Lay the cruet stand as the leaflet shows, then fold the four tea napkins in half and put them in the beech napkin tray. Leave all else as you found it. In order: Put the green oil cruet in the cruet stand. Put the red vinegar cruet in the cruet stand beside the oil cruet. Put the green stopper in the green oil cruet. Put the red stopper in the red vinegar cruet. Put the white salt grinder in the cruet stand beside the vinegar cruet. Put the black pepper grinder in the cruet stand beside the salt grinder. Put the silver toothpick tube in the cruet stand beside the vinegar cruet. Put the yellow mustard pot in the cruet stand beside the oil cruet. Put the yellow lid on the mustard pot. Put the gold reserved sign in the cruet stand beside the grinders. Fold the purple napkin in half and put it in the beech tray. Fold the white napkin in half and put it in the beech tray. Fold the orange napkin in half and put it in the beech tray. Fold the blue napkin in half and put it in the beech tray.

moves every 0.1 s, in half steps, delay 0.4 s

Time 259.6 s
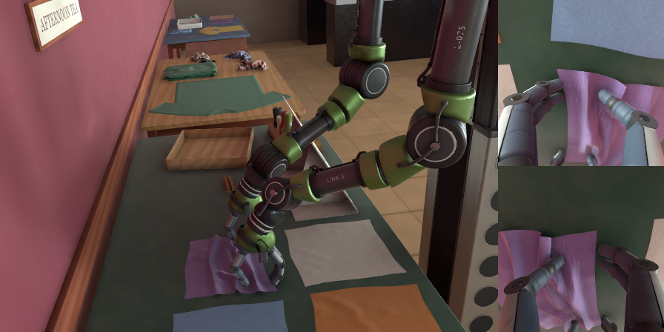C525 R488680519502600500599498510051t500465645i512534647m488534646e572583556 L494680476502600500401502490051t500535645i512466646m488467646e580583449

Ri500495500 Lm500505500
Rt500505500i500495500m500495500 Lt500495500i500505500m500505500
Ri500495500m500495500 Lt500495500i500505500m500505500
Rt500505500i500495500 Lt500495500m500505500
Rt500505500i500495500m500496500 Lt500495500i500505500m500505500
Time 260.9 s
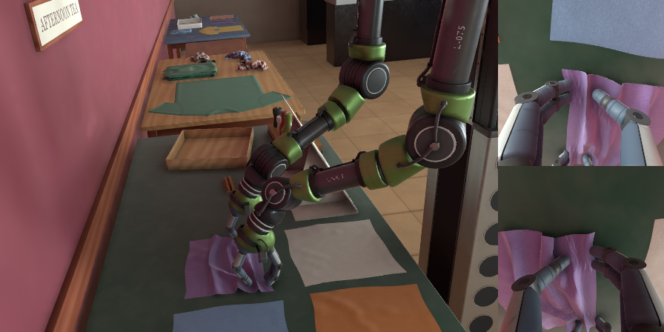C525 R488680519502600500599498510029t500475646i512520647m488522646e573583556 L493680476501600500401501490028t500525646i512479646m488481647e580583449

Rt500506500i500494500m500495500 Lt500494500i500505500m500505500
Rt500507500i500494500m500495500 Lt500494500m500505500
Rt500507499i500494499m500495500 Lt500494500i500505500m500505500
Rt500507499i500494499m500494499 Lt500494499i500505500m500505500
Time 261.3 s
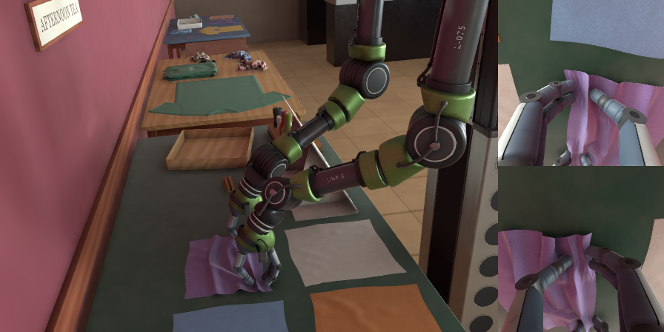C525 R488680519502600500599498510019t500479646i512514647m488517647e573583556 L494680476501600500401501490018t500521646i512484646m488487647e580583449

Rt500507500i500494500m500494500 Lt500493499i500505500m500505500
Rt500506500i500495500m500495500 Lt500494500i500505500m500506500
Rt500506500i500495500m500495500 Lt500495500i500505500m500506500
Rt500507499i500495499m500494499 Lt500494499i500506499
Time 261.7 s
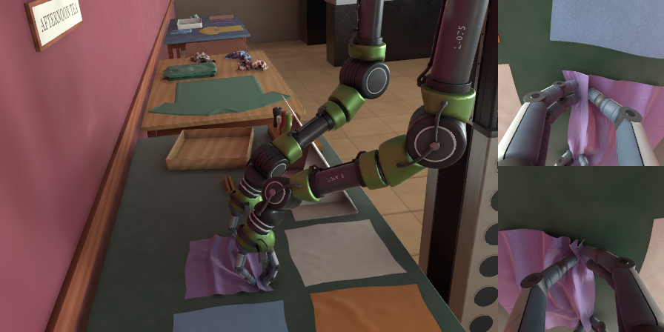C525 R489680519502600500599498510008t500486646i512508647m488514647e573583556 L493680476501600500401501490007t500515646i512489647m488492647e580583449

Rt500502499m500493499 Lt500496499i500503499m500503499
Ri500497498m500493499 Lt500492497i500506497m500506497
Rm500493499 Lt500489495i500509496m500508496
Rt500505498i500496498m500497498 Lm500508496
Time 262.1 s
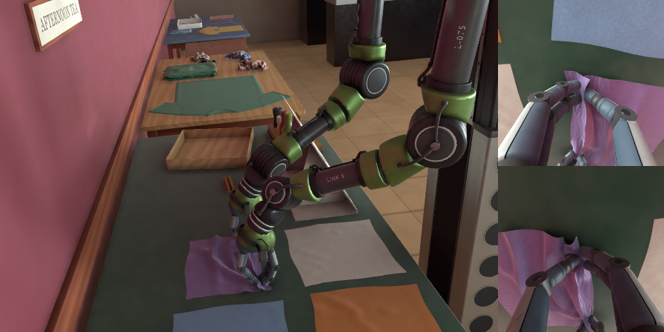C525 R488680519502600500599498510001t500489647i512505648m488509647e572583556 L494680476502600500401502490000t500511647i512491648m488497648e580583449

Rt500508497i500494498m500495498
Rt500511495i500491496m500493496
hold
Rm500494497
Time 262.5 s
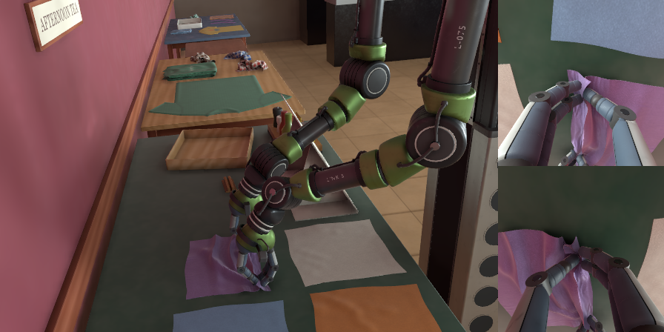C525 R488680519502600500599498510000t500489647i512505647m488506648e573583556 L494680476502600500401502490000t500510646i512492647m488497647e580583449

hold
Ri500492497
hold
hold
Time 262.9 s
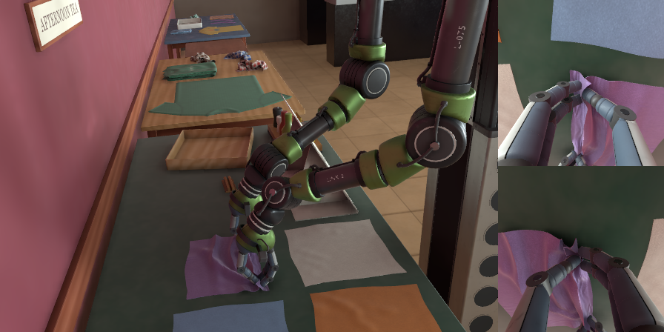C525 R488680519502600500599498510000t500491645i512504647m488505646e573583556 L494680476502600500401502490000t500510646i512493647m488497647e580583449

Rt500515493i500487494m500489495 Lt500484493i500513495m500513494
Rt500523487i500480489m500482491 Lt500476487i500519491m500519490
Rt500527484i500477487m500480489 Lt500472483i500522488m500522487
Rm500480489
Li500521489
Lt500474484m500522487
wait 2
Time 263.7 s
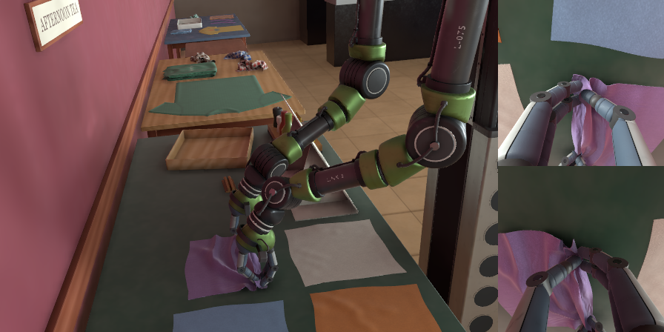C525 R488680519502600500599498510000t500492645i512503647m488504646e572583556 L494680476502600500401502490000t500508645i512494646m488498647e580583449

R502500501 L502500499
R502496501 L502496499
R502492501 L502490499
R500486500 L500486500
R496480499 L498478499
R494474498 L494474500
R492470500 L492470500
R492468500 L490470499
R490470499 L492472500
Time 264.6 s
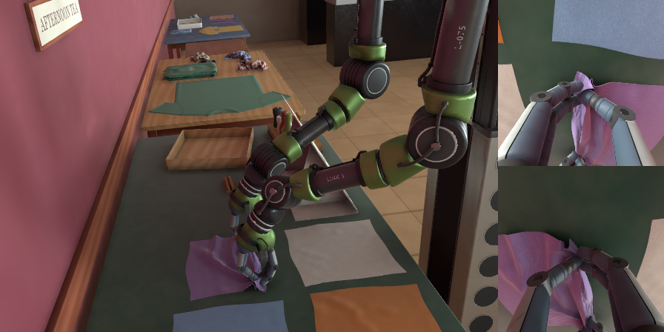C525 R488679519502600500599498510000t500493645i512503647m488504646e573583556 L494679476502600500401502490000t500508645i512495646m488498647e581583449

R492474500 L492474500
hold
R498490499 L498490499
hold
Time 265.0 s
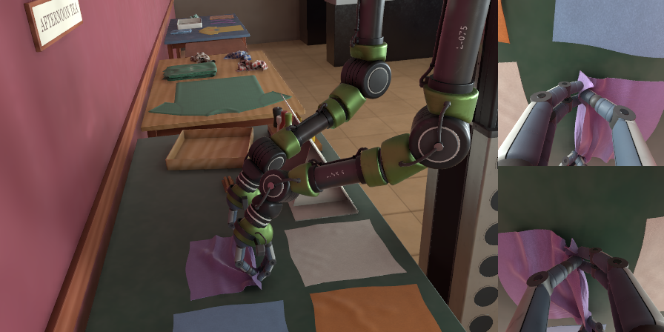C525 R487674519502600500599498510000t500493645i512503647m488504646e574583556 L492674476502600500401502490000t500508645i512495646m488498647e582583449

hold
hold
hold
hold
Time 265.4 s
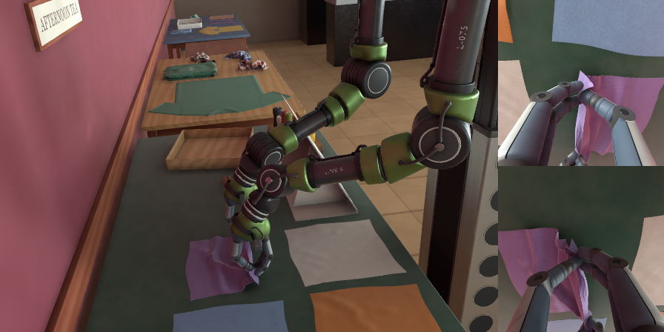C525 R486672519502600500599498510000t500493645i512503647m488504646e574583556 L491672476502600500401502490000t500508645i512495646m488498647e582583449

hold
hold
hold
hold
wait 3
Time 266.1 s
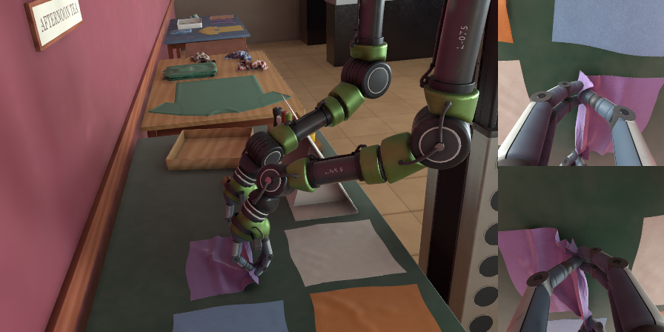C525 R486672519502600500599498510000t500493645i512503647m488504646e574583556 L491672476502600500401502490000t500508645i512495646m488498647e582583449

R498490499 L498490499
R494480500 L492478498
R486464498 L486464498
R482452499 L482452497
R478444498 L478444498
R476440497 L476438497
R474438496 L473436498
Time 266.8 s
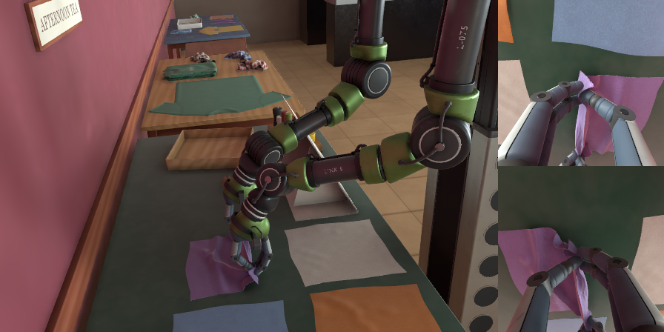C525 R485670519502600500599498510000t500493645i512503647m488504646e574583556 L490670476502600500401502490000t500508645i512495646m488498647e582583449

R474438496 L473438498
R475440499 L476442497
R480446498 L480448498
R484456499 L484456497
